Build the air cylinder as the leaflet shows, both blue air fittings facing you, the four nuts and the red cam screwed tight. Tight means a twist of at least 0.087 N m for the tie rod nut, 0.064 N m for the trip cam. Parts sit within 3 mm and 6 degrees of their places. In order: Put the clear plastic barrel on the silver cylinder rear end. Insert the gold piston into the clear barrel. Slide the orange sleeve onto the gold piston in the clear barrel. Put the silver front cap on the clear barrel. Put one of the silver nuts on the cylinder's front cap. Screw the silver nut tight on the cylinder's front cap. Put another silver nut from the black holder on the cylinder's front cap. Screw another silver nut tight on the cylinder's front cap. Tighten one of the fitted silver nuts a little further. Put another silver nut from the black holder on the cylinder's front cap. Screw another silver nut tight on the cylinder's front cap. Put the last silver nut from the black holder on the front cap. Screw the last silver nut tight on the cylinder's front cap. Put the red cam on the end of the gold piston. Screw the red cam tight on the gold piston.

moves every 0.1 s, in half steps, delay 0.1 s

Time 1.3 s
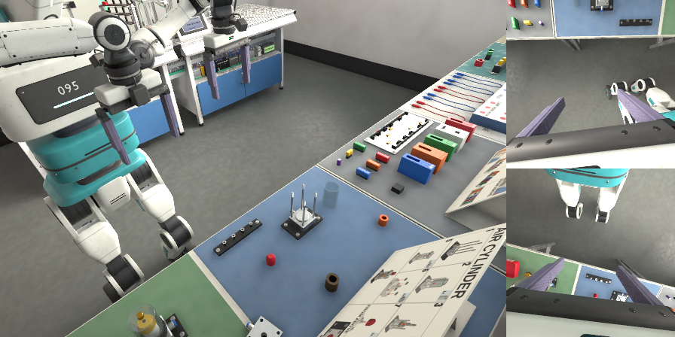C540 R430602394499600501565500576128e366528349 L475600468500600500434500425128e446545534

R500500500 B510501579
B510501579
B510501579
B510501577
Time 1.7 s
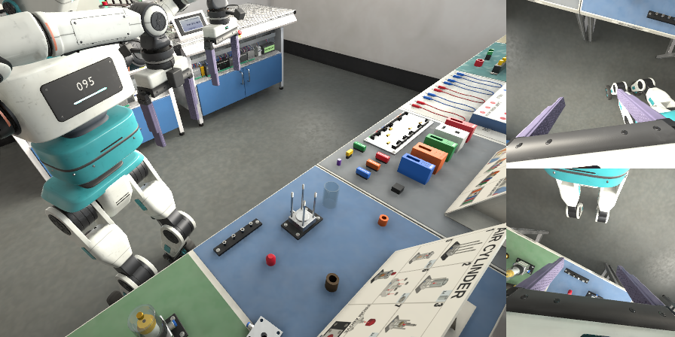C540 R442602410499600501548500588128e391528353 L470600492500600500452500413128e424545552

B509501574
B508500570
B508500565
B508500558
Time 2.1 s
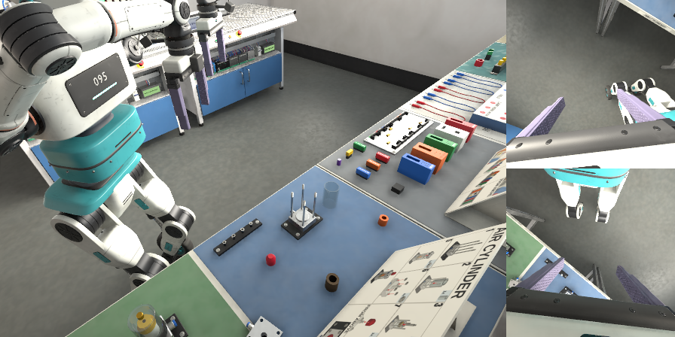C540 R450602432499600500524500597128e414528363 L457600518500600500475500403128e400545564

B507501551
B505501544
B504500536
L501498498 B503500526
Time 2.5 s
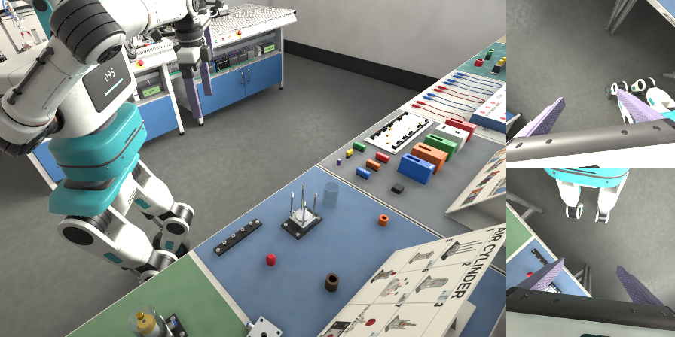C540 R453602446499600500509500600128e428528373 L447600532500600500490500400128e383545569

R501500496 B502500517
L503500499 B501500508
B506500502
B517500499
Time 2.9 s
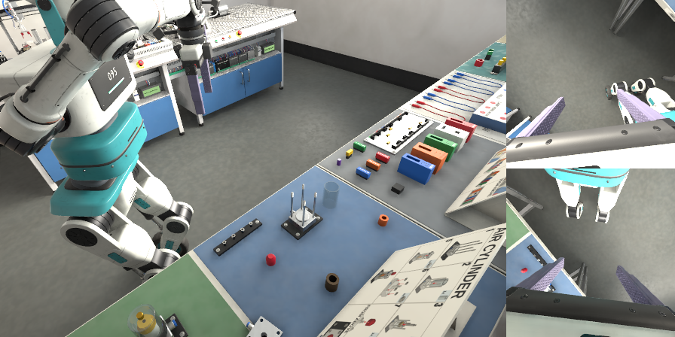C540 R454602450499600500504500600128e433528377 L444599535500600500495500400128e376545570

L503502499 B531500500
B543500500
B552500500
B558500501
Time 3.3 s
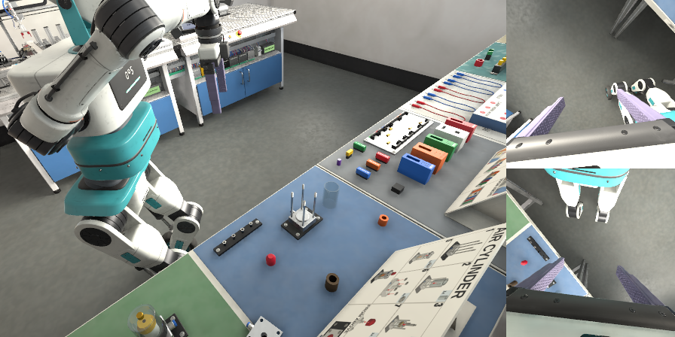C540 R468602449499600500505500600128e445528376 L459600534500600500494500400128e388545569

B560500501
B558500500
B553500500
B545500501
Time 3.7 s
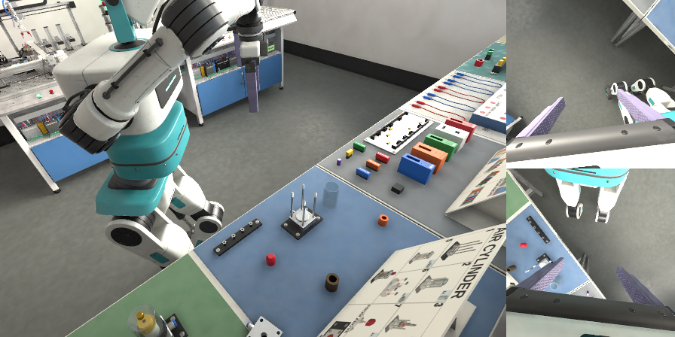C540 R495602447499600500505500600128e471528374 L485600533500600500495500400128e414545568

B534500501
B521500500
B508500499
B501500493
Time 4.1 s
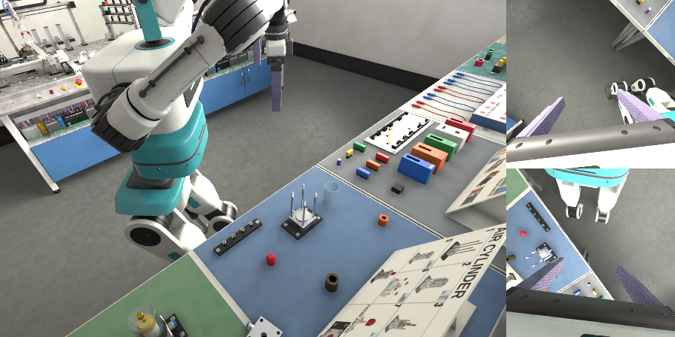C540 R508602447498600500504500600128e487529374 L498600532500600500495500400128e430544567

B501500482
B504500470
R503502497 B507500459
L502500499 B509499450
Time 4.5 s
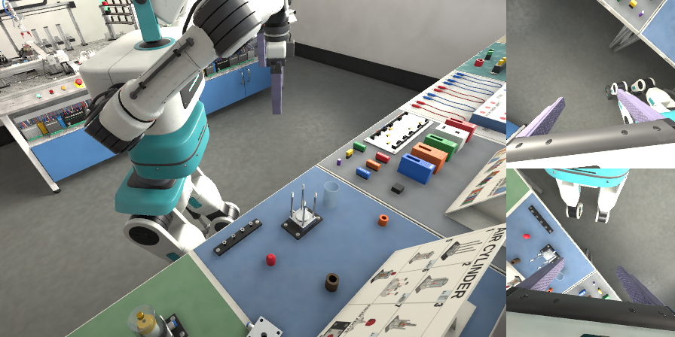C540 R509602441499600500511500599128e485528370 L505600527500600500488500401128e438545566

B510499442
R500500498 B511499435
L502500498 B512500429
B513500425
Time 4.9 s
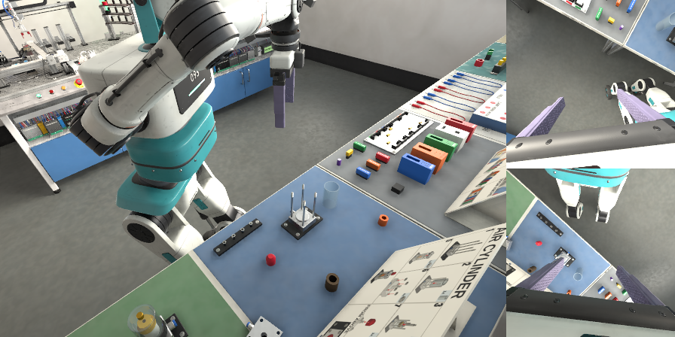C540 R513602422499600501529500596128e476528358 L525600507500600500470500405128e464544559

B513499424
B512499425
B512499427
B511499431
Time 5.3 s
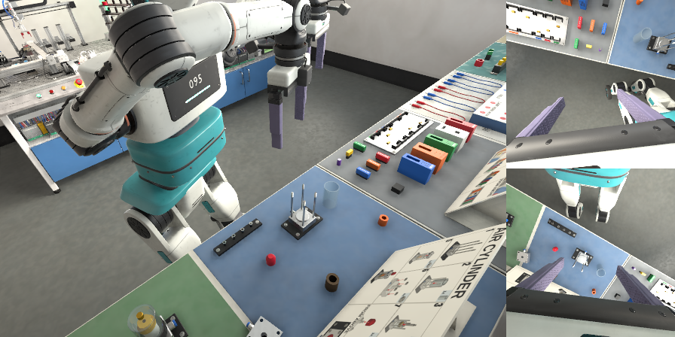C540 R513602398499600501551500586128e462528345 L544600478500600500449500414128e497544543

B510499437
B509500444
L498500501 B508500453
B506500463
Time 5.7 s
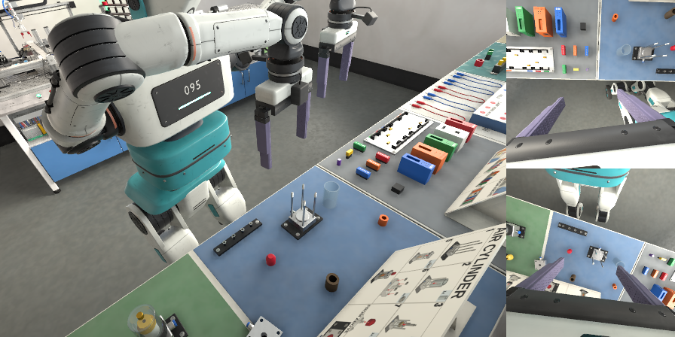C540 R508602380499600501566500575128e448528336 L554600453500600500433500425128e521544524

L499500503 B504500474
B502500486
R502500504
L501500502
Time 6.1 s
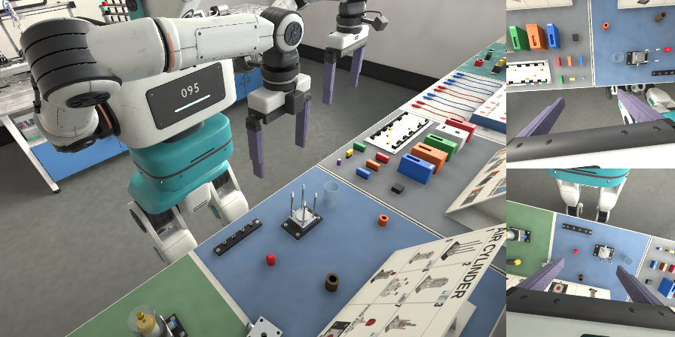C540 R506602374499600501571500571128e441528334 L557600444500600500429500430128e531544515

hold
hold
hold
E494503
E474512
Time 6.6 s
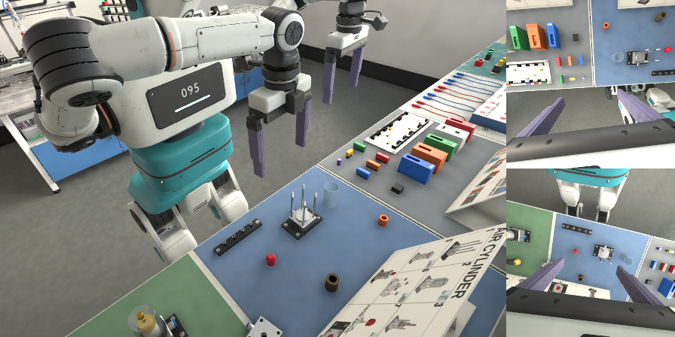C540 R506602374499600501571500571128e442529334 L557599444500600500429500430128e530544515

E452522
E443526
E455521
hold
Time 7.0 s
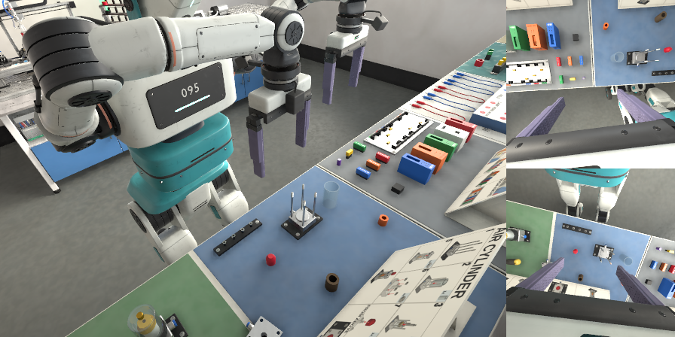C540 R506602374499600501571500571128e442529334 L557599444500600500429500430128e530544515

hold
hold
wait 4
L502500499
L502502493497500500500
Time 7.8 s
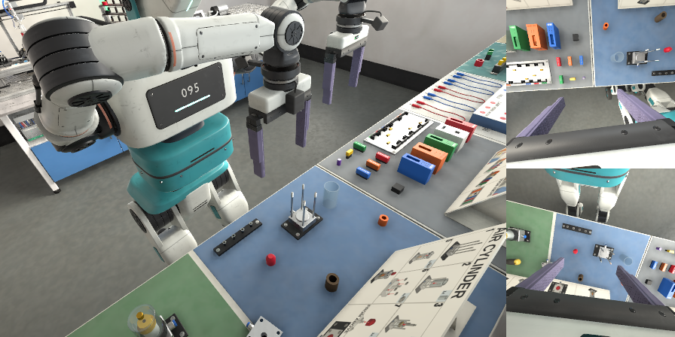C540 R506602374499600501571500571128e442529334 L557599444500600500429500430128e530544515

L504506486493500498500
L509510480490500497500
L515512470488500497500
L517514461483500495500e507514499
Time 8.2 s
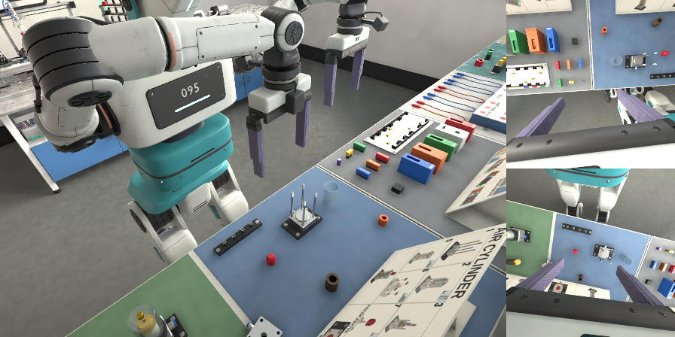C540 R506602374499600501571500571128e442529334 L558601441501600496429498430128e531546515

L518516452479500493500e507516499
L519516444477502493500e510524503
L521514437474502493500e513528500
L525512429468500492500e513534500
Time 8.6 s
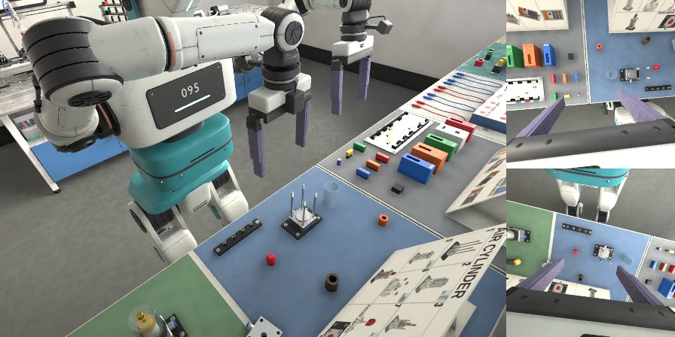C540 R506602374499600501571500571128e442529334 L562604431505598481428490431128e533550515

L523508420464500490500e513538500
L521502414461502490500e514544499
L520496407460504491500e517548496
L518488401454504491500e515548496
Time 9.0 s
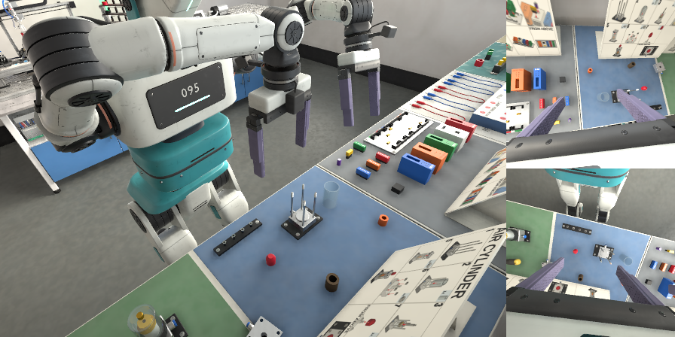C540 R506602374499600501571500571128e442529334 L567606414511590457426478436128e536558515

L514478399451502490500e513552497
L507466400448504490500
L500456400447506491500
L494442403443506492500
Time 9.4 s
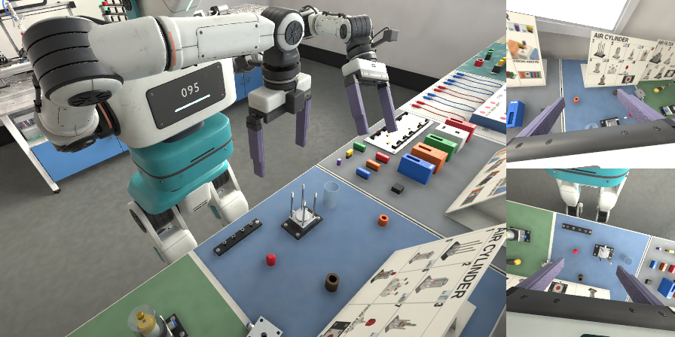C540 R506602374499600501571500571128e442528334 L569601394514569429423463449128e539568514

L489428409440506492500
L480416421439508487500e509554483
L476400435437510479500e506550485
L476384450439510459500e508538481
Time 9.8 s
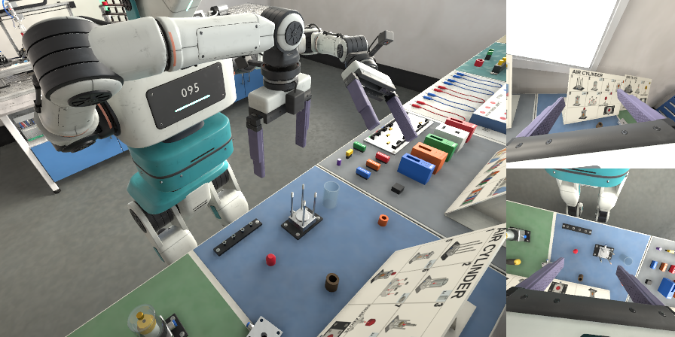C540 R506602374499600501571500571128e442529334 L567586375513531406417451472128e542582510

L473374470447508430500e509518483
L466374489457506401500
L457386504466502387500
L446402512469498381500
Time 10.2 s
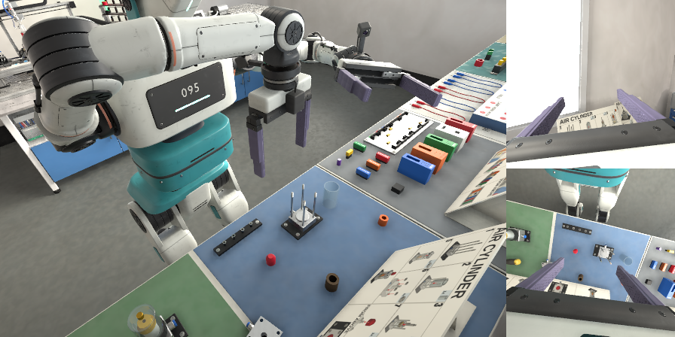C540 R506602374499600501571500571128e442528334 L560560368508486401401492493128e544586507

L428422516471498380500
L412444521472502382500e502478503
L404468528475504382500e499470506
L404496531475506382500e499472508
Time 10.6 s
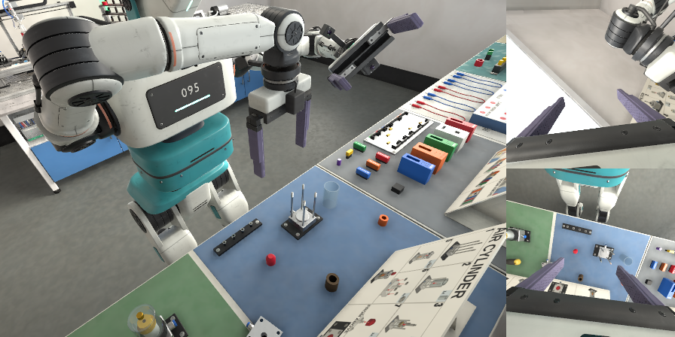C540 R506602374499600501571500571128e442528334 L543542372485466407433573485128e545581507

L405524532476508386500e498478507
L414546533478512389500e496484508
L423562536481518393500e499490506
L433570538483524401500e506492495
